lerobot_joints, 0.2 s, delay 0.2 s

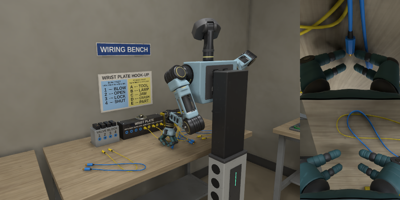R joints -5 112 -43 132 78 -44 -52, 241 -390 113, -8 0 -100, 0 100 0, 34, tips 19 -25 110, 19 25 109, -19 26 110, -19 -25 109. L joints -27 -6 -20 116 -24 -97 30, 247 153 -4, -6 20 -98, -96 -27 0, 16, tips 18 16 108, 19 -16 108, -19 -16 109, -19 16 109. Torso joints 859. Base. Camera -766 962 574, 82 -55 -19, -56 -83 -3
{"right_j1.pos": -4.9, "right_j2.pos": 111.9, "right_j3.pos": -42.5, "right_j4.pos": 132.1, "right_j5.pos": 78.2, "right_j6.pos": -44.0, "right_j7.pos": -51.8, "right_grip.pos": 31, "right_thumb_x.pos": 18.6, "right_thumb_y.pos": -25.3, "right_thumb_z.pos": 109.7, "right_index_x.pos": 18.6, "right_index_y.pos": 25.2, "right_index_z.pos": 109.4, "right_middle_x.pos": -18.6, "right_middle_y.pos": 25.6, "right_middle_z.pos": 109.9, "right_ring_x.pos": -18.6, "right_ring_y.pos": -25.1, "right_ring_z.pos": 109.3, "left_j1.pos": -27.5, "left_j2.pos": -5.6, "left_j3.pos": -20.2, "left_j4.pos": 115.6, "left_j5.pos": -23.9, "left_j6.pos": -97.1, "left_j7.pos": 30.5, "left_grip.pos": 14, "left_thumb_x.pos": 18.4, "left_thumb_y.pos": 15.5, "left_thumb_z.pos": 108.0, "left_index_x.pos": 18.6, "left_index_y.pos": -16.3, "left_index_z.pos": 107.8, "left_middle_x.pos": -18.6, "left_middle_y.pos": -16.2, "left_middle_z.pos": 109.2, "left_ring_x.pos": -18.6, "left_ring_y.pos": 16.3, "left_ring_z.pos": 109.1, "t1.pos": 859.1, "forward.pos": 0.0, "left.pos": 0.0, "turn_left.pos": 0.0}

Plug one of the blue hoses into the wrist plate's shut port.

{"right_j1.pos": -4.8, "right_j2.pos": 111.9, "right_j3.pos": -42.4, "right_j4.pos": 132.1, "right_j5.pos": 78.3, "right_j6.pos": -44.1, "right_j7.pos": -51.8, "right_grip.pos": 31, "right_thumb_x.pos": 18.6, "right_thumb_y.pos": -25.9, "right_thumb_z.pos": 110.0, "right_index_x.pos": 18.6, "right_index_y.pos": 25.6, "right_index_z.pos": 109.8, "right_middle_x.pos": -18.6, "right_middle_y.pos": 25.6, "right_middle_z.pos": 110.0, "right_ring_x.pos": -18.6, "right_ring_y.pos": -25.7, "right_ring_z.pos": 109.3, "left_j1.pos": -27.4, "left_j2.pos": -5.5, "left_j3.pos": -20.2, "left_j4.pos": 115.0, "left_j5.pos": -24.1, "left_j6.pos": -96.8, "left_j7.pos": 30.7, "left_grip.pos": 7, "left_thumb_x.pos": 18.3, "left_thumb_y.pos": 11.7, "left_thumb_z.pos": 109.0, "left_index_x.pos": 18.6, "left_index_y.pos": -12.2, "left_index_z.pos": 108.8, "left_middle_x.pos": -18.6, "left_middle_y.pos": -11.2, "left_middle_z.pos": 109.2, "left_ring_x.pos": -18.6, "left_ring_y.pos": 11.3, "left_ring_z.pos": 109.1, "t1.pos": 858.5, "forward.pos": 0.1, "left.pos": 0.1, "turn_left.pos": 0.0}
